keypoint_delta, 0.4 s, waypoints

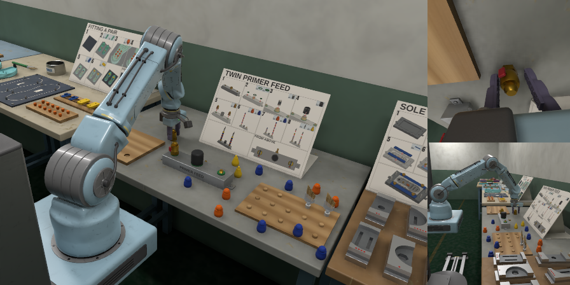R -122 640 1223, 0 100 0, 49 0 87, 40. Base. Camera 662, 3 47 88, 100 -7 0

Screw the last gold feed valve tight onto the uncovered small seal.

R500506500 B500501500
